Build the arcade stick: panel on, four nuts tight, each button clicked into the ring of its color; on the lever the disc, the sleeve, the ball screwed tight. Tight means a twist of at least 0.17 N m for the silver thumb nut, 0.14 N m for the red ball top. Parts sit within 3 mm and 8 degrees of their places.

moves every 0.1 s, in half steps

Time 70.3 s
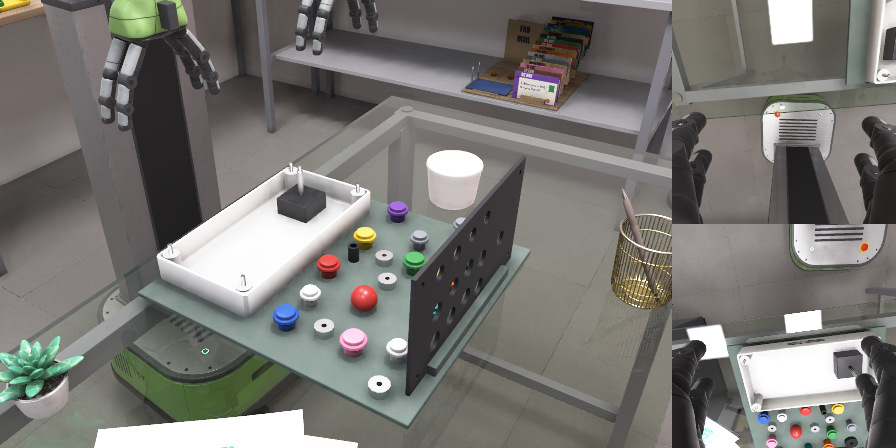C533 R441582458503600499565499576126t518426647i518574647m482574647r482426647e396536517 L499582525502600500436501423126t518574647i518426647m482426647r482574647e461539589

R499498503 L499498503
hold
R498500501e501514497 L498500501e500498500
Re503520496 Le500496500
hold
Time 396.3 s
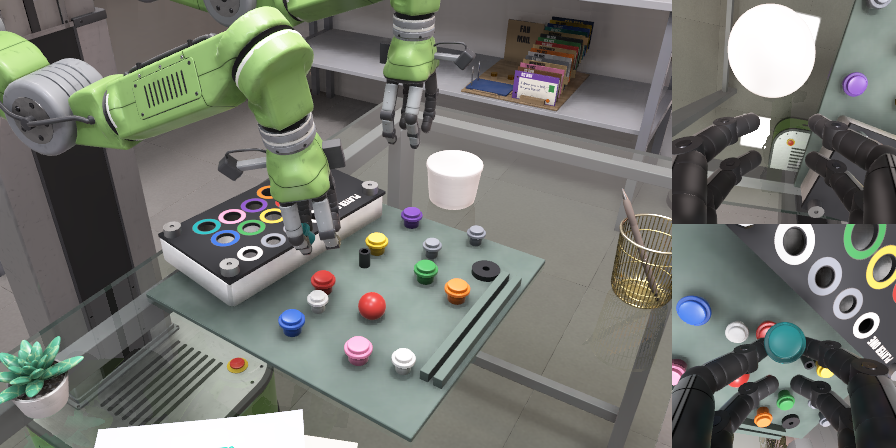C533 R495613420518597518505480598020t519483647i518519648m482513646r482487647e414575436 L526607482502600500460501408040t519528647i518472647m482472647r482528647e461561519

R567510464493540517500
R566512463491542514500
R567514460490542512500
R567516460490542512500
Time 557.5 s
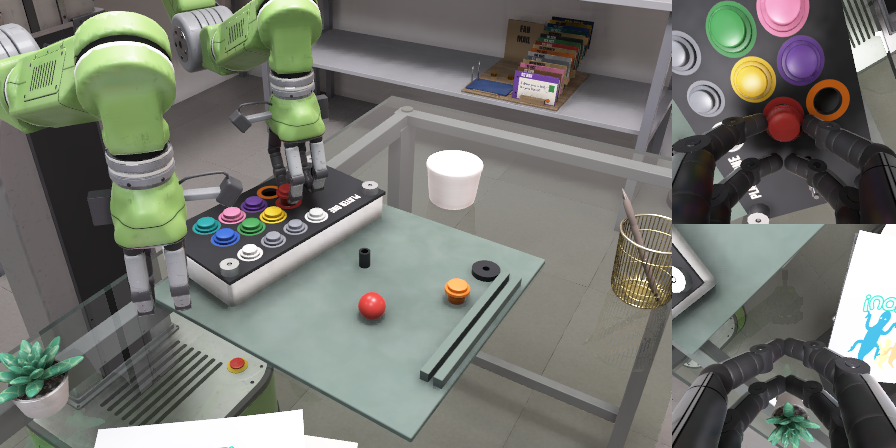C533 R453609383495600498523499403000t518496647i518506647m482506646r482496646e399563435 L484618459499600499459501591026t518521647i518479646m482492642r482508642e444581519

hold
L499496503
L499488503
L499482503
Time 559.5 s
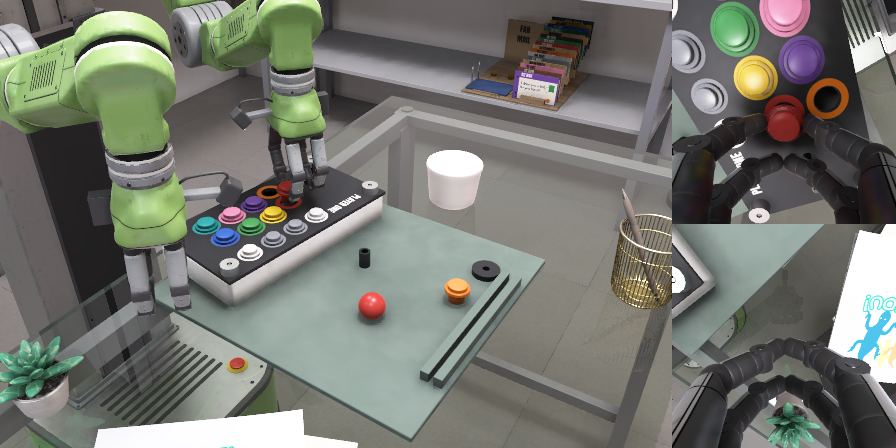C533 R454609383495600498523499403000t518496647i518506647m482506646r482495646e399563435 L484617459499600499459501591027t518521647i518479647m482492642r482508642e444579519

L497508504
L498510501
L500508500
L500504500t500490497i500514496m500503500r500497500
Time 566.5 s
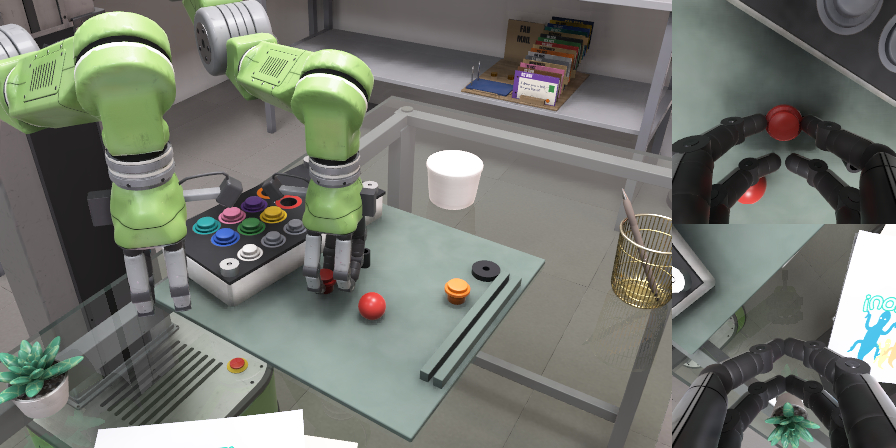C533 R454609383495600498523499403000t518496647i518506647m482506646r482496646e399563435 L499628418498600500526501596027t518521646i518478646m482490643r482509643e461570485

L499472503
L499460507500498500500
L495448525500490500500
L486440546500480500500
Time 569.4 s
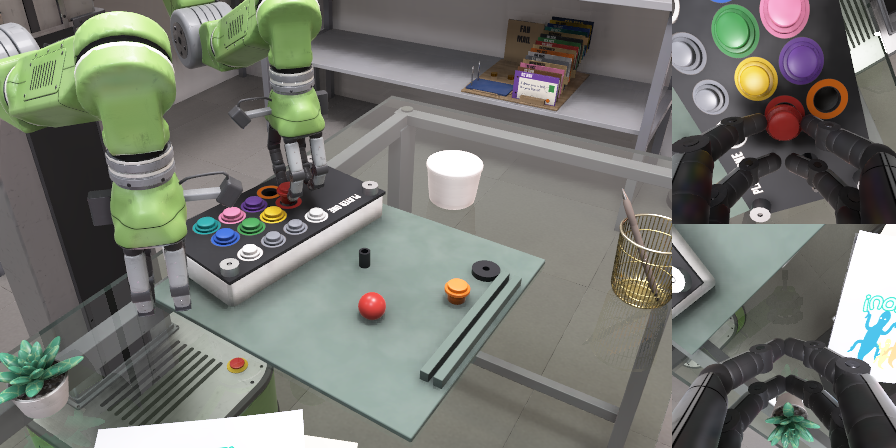C533 R454609383495600498523499403000t518496647i518506647m482506646r482496646e399563435 L484617459499600499459501591027t518521646i518478646m482490643r482509643e444579519

L499502503
L499506503
L500508500
L500508500
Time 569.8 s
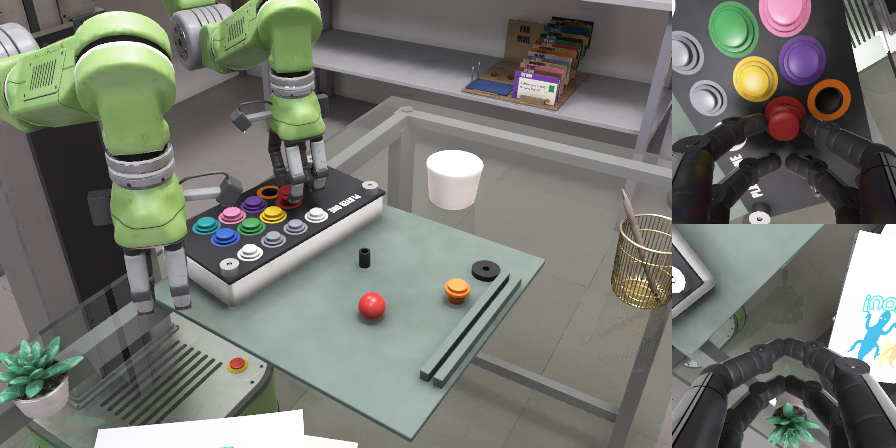C533 R454609383495600498523499403000t518496646i518505646m482505646r482496646e399563435 L484618459499600499459501591024t518520646i518479646m482490643r482509643e444580519

Lt500489497i500514496m500502499r500498499
hold
hold
Lm500501500r500499500
hold
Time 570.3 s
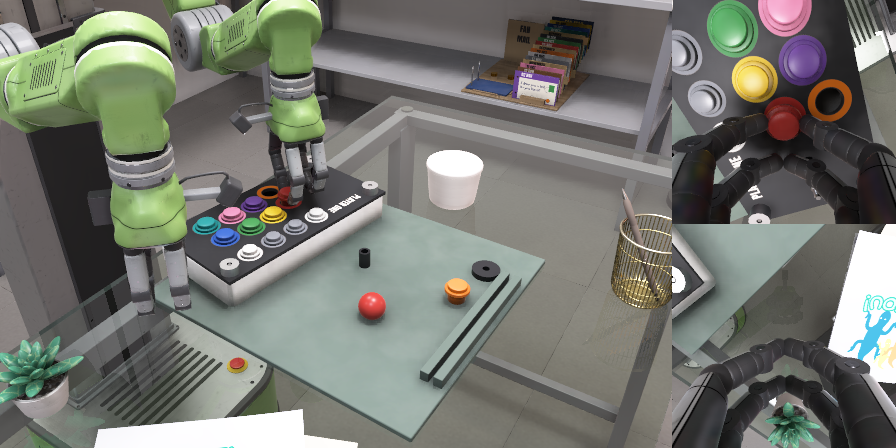C533 R454609383495600498523499403000t518496647i518506647m482506646r482496646e399563435 L484619459499600499459501591024t518519646i518479646m482492642r482507642e444580520

L498504501
L498506501t500492498i500511497
L498504501t500497499i500504499
Lt500500499i500501500m500499500r500501500
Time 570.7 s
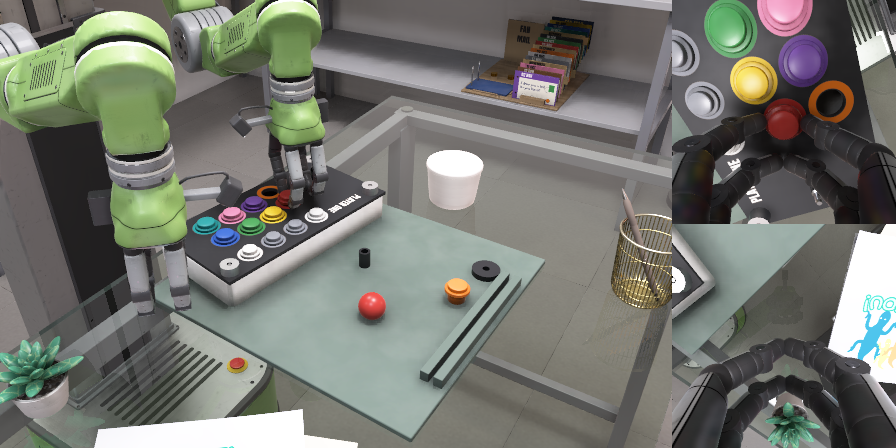C533 R454609383495600498523499403000t518495647i518506647m482506646r482496646e399563435 L484620459499600499459501591028t518521647i518477647m482492642r482507642e444581520

Lt500500499i500500499m500498500r500502500
Lt500501499i500500499m500497500r500503500
Lt500501500i500499499m500497500r500503500
Lt500505500i500495500m500491501r500509501
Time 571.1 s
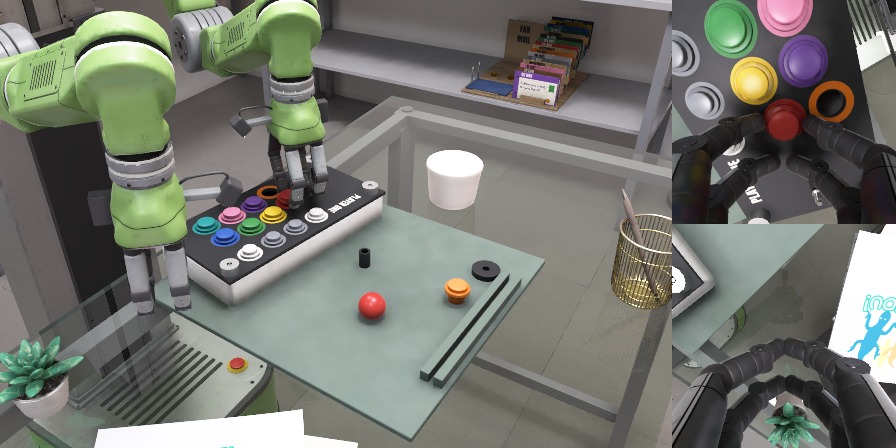C533 R454609383495600498523499403000t518495647i518506647m482506646r482496646e399563435 L484620459499600499459501591031t518523646i518476646m482489642r482510642e444581520

Lt500506500i500494500m500488503r500513503
Lt500504500i500496500m500487503r500513503
Lt500501500i500500501m500491503r500510503
L499498503t500499500i500502500m500494502
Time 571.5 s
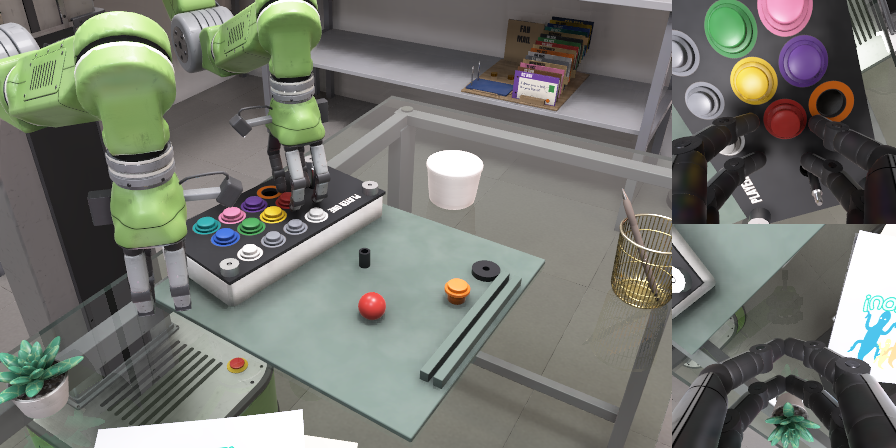C533 R454609383495600498523499403000t518495647i518506647m482506646r482496646e399563435 L484620459499600499459501591040t518528646i518472647m482476646r482524646e444581520

L499488503r500503501
L499478503t500498500i500503499m500502500r500498500
L499484503t500493500i500508500m500508500r500492500
L499494503t500489500i500512500m500512500r500489500
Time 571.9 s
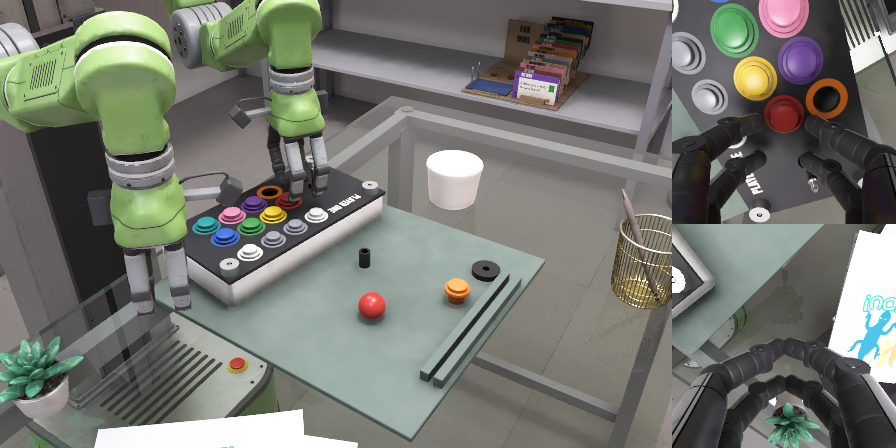C533 R454609383495600498523499403000t518495647i518506647m482506646r482496646e399563435 L484617459499600499459501591030t518523646i518477647m482478646r482521646e444579520

Lt500489500i500511500m500510500r500490500
L499498503t500497499i500504499m500504499r500496499
Lt500494498i500509497m500509497r500491497
Lt500496500i500504500m500504500r500496500
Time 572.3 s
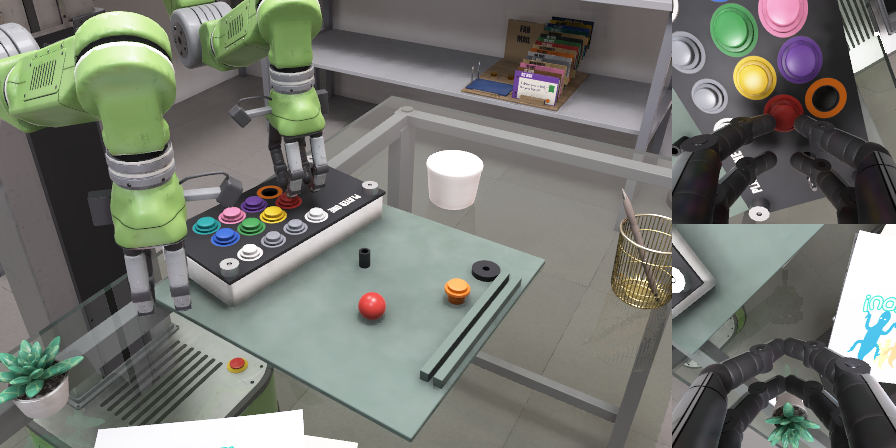C533 R454609383495600498523499403000t518495647i518506647m482506646r482496646e399563435 L484617459499600499459501591011t518514645i518487645m482488645r482512645e444579520

Lt500498501r500498501
Lt500498502i500501502m500501502r500499502
Lt500497501i500503501m500503501r500497501
Lt500495500i500504500m500505500r500496500
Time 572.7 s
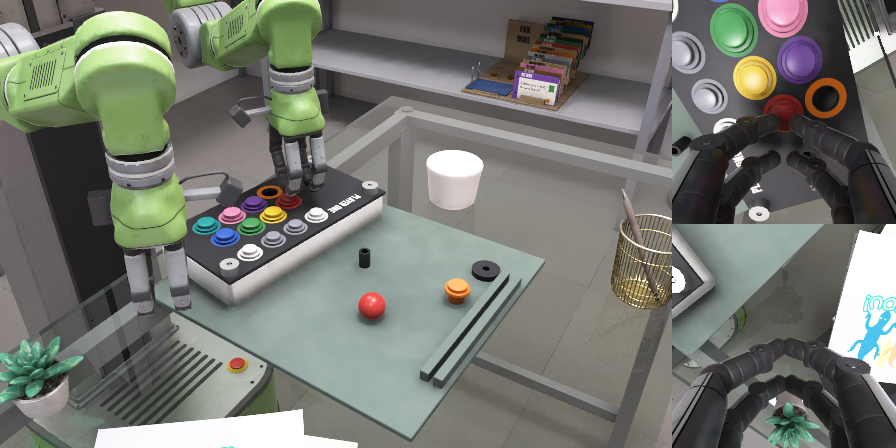C533 R454609383495600498523499403000t518495647i518506647m482506646r482496646e399563435 L484617459499600499459501591005t518510647i518490647m482491647r482510647e444579520

Lt500494500i500506500m500506500r500495500
Lt500494500i500506500r500495500
Lt500497499i500505498m500505498r500495498
L500504500t500492496i500511495m500512495r500488495
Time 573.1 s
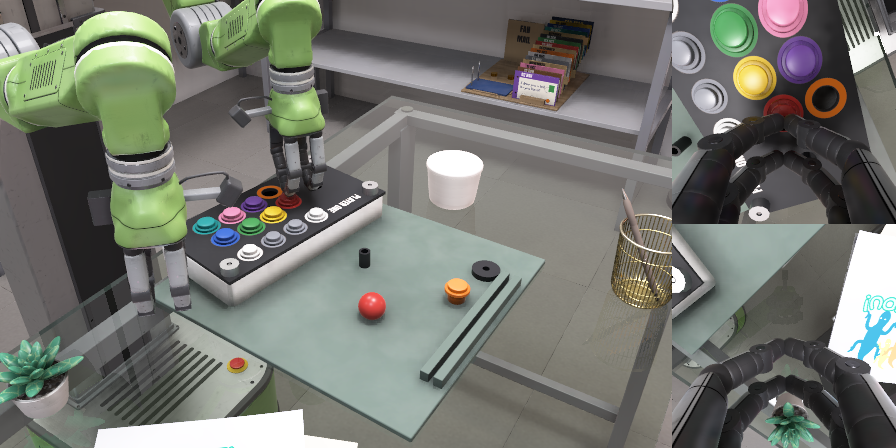C533 R454609383495600498523499403000t518495647i518506647m482506646r482496646e399563435 L484617459499600499459501591000t518506647i518493647m482494647r482507647e444579520

L498508501t500490495i500514493m500515493r500485493
L498508501t500489495i500515493m500516493r500485493
L498508501r500485493
L499508503m500515493
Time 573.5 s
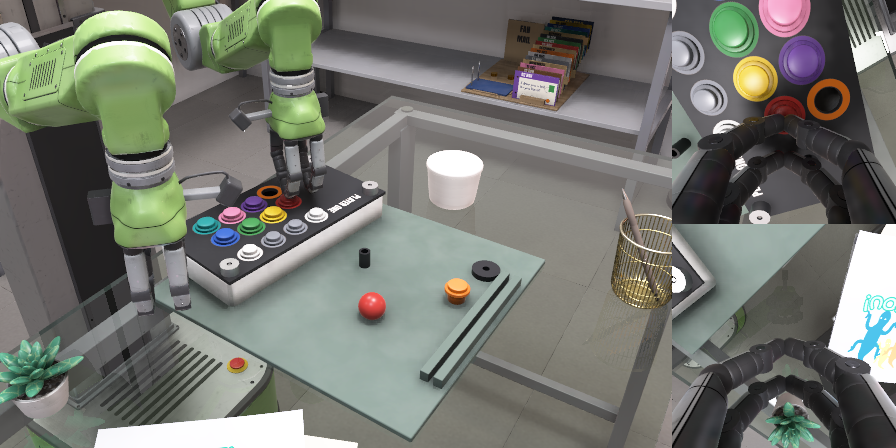C533 R453609383495600498523499403000t518495647i518506647m482506646r482496646e399563435 L484618459499600498459501591000t518505646i518494646m482495647r482506647e444580519

L499508503
hold
hold
L499498503
L501488502500502500500
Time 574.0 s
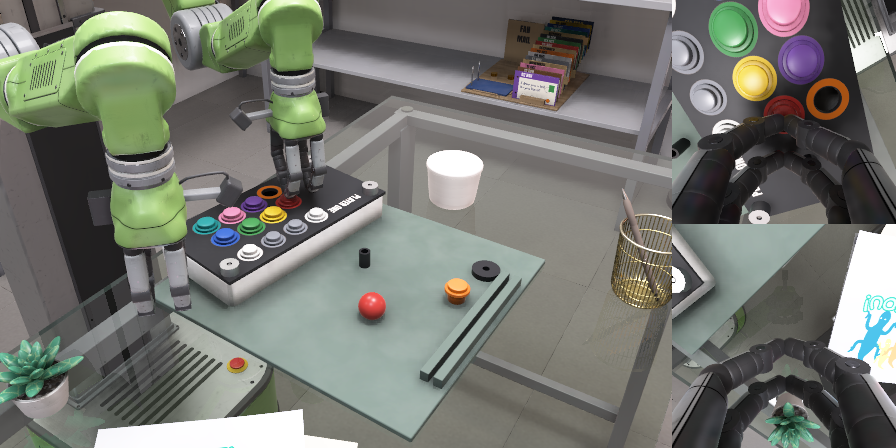C533 R454609383495600498523499403000t518495647i518506647m482506646r482496646e399563434 L484617459499600498459501591000t518505646i518494646m482495647r482506647e444580519

L507474496500518500500
L516464492500540500500
L524468485500564500500t500494497i500510495m500510495r500490495
L529476478499582498500t500499499i500503498m500503498r500496498
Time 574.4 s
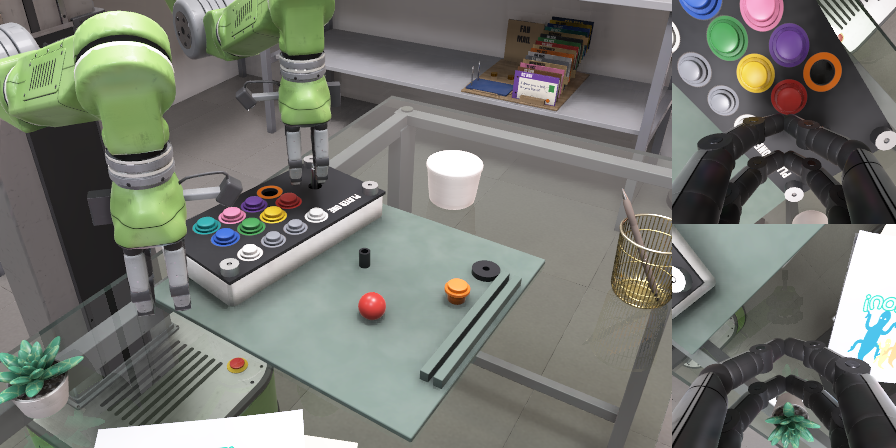C533 R453609383495600498523499403000t518495647i518506647m482506646r482496646e399563435 L489611456498600499495501600000t518505646i518494646m482495647r482506647e447574516

L535482472499590498500t500506500i500495500m500494499r500505500
L539486470500594500500t500503500i500498500m500497500r500502500
L536490470500596500500t500506500i500493500m500493500r500506500
L533494469499596498500t500503500i500497500m500497500r500503500
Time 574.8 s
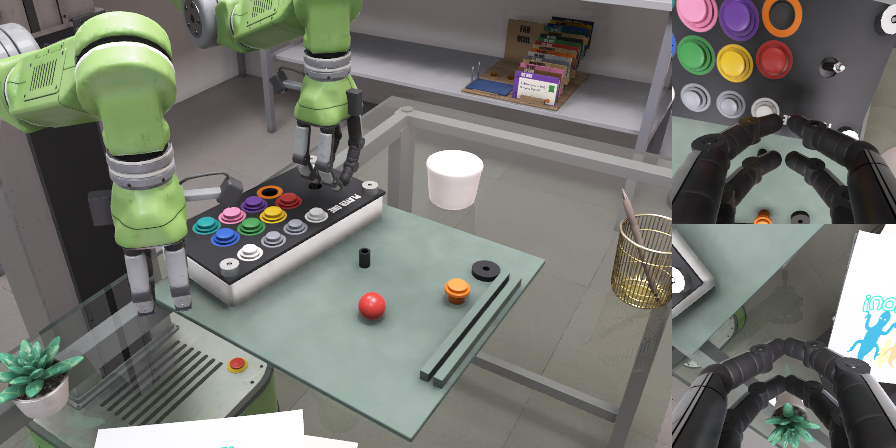C533 R454609383495600498523499403000t518495647i518506647m482506646r482496646e399563435 L497609449497600501562501578005t518511646i518490646m482490647r482510647e453567509

L533496469497596499500t500505500i500494500m500494500r500506500
L533498469497596499500t500502500i500497500m500497500r500503500
L534500466499596498500t500504500i500495500m500495500r500505500
L536502465499594498500i500497500m500497500r500503500
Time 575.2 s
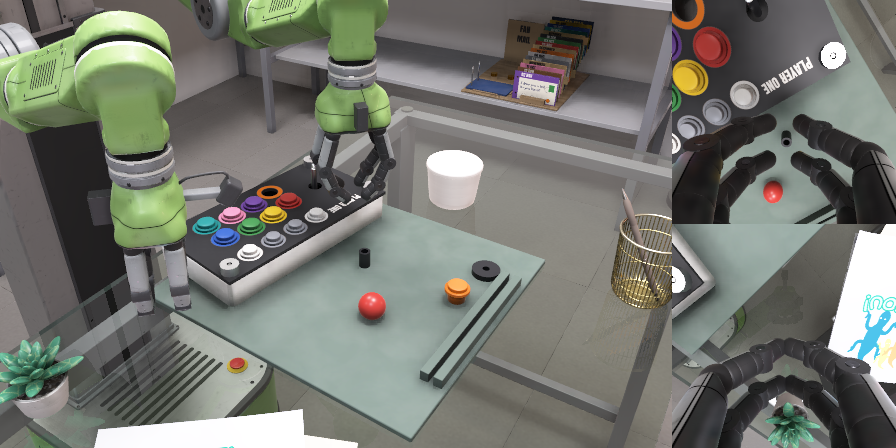C533 R454609383495600498523499403000t518495647i518506647m482506646r482496646e399563435 L505609441498600502599501516014t518515646i518485646m482485647r482515646e459562502

L535502468497594499500t500504500i500496500m500496500r500504500
L534500470497596499500
L535500472497596499500t500503500i500497500m500497500r500503500
L537502471499594498500t500503500i500497500m500497500r500503500
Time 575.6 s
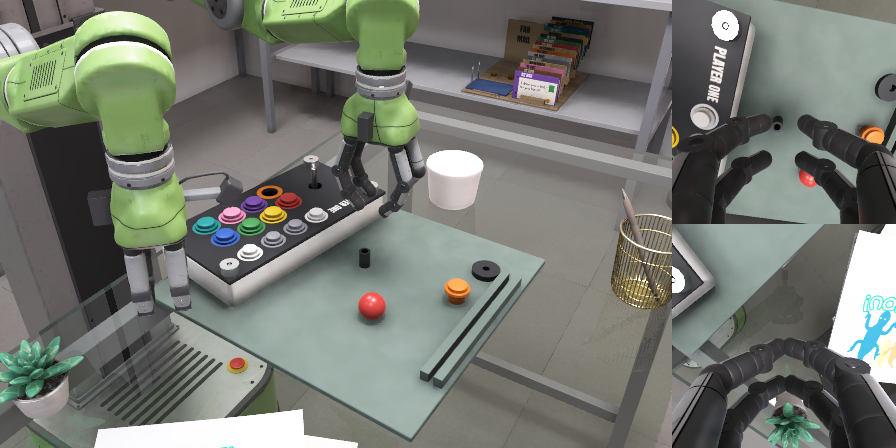C533 R454609383495600498523499403000t518495647i518506647m482506646r482496646e399563435 L513609434499600502584502446022t518519646i518481646m482481647r482519647e465556495

L537506471499594498500t500503500i500497500m500497500r500503500
L537508471497596499500i500497500m500497500r500503500
L537508471497596499500t500503500i500497500m500497500r500503500e531468470
L534508470497596499500i500497500m500497500r500503500e530474468
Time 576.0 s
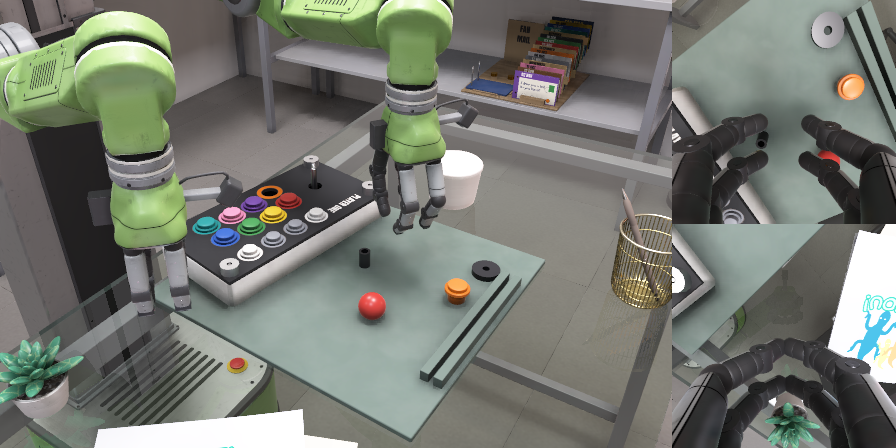C533 R454609383495600498523499403000t518495647i518506647m482506646r482496646e399563435 L521611427500600502527502404028t518522647i518478646m482478647r482522647e472549488

L534508470497596499500t500503500i500497500m500497500r500503500
L535510472499594498500i500497500m500497500r500503500
L534508470499592498500t500503500i500497500m500497500r500503500
L531510472497588499500i500497500m500497500r500503500
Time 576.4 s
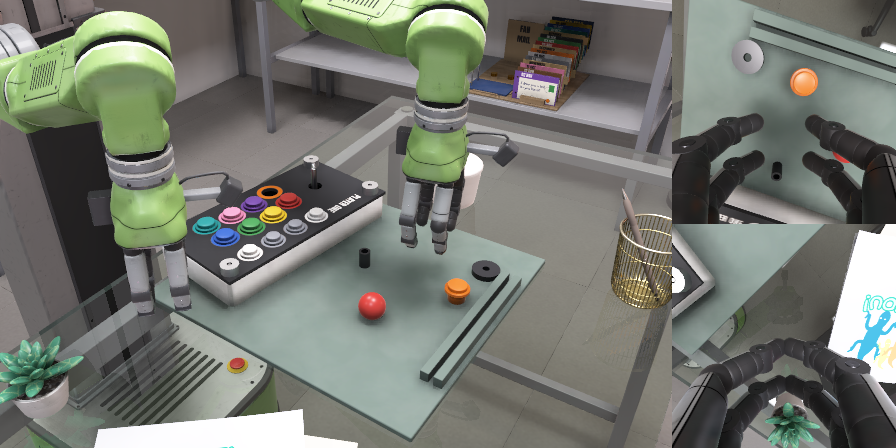C533 R454609383495600498523499403000t518495647i518506647m482506646r482496646e398563435 L529614420501600502457502410035t518526647i518474646m482474647r482525647e479542480

L525508475497576499500t500502500
L521508480497562499500
L516506487497542499500
L509504495497526499500
